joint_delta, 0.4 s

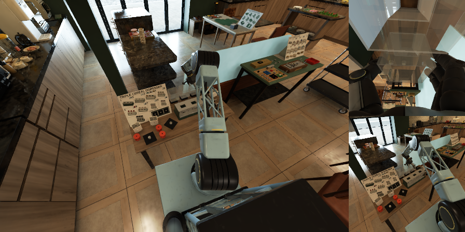R joints 17 63 7 65 -39 50 4, 902 -321 120, 4 -41 -91, 99 11 0, 105, tips 0 -67 176, 30 60 178, 0 61 178, -30 64 178. Torso joints 555. Base. Camera 11 181 937, 57 -18 -80, -30 -96 0

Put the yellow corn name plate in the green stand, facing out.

R500500500499500501500487t500506500i500492500m500492500r500494500
